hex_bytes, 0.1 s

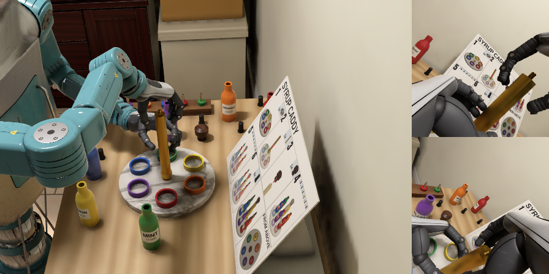R -139 818 1048, 0 100 -1, 85 0 53, 44, tips 15 17 124, 21 76 126, 4 76 126. L -140 892 1052, 27 5 -96, -96 0 -27, 36, tips 15 -21 124, 21 -72 125, 4 -72 125. Base. Camera 1026, -2 64 77, 100 4 0

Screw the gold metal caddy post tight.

7F87FB7FF7F17FC5D489D8008008008008008008008008008008008008008008009FB800800800800800800800800800800800800
